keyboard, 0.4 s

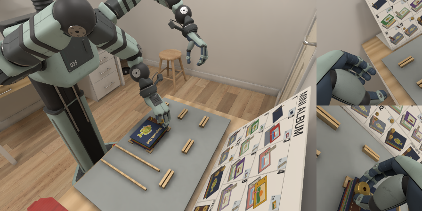R -21 478 489, 0 100 0, 60 0 -80, 18, tips 12 22 104, 20 52 105, 5 52 105, -8 36 47. L 121 341 686, -23 91 -35, -83 0 56, 30, tips 13 -18 104, 18 -61 105, 3 -61 105, -11 -61 102. Base. Camera 534, -5 63 77, 100 8 0

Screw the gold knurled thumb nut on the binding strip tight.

R> s1 e12 x14 thumb -3 -12 4 index 2 7 3 middle 0 5 2
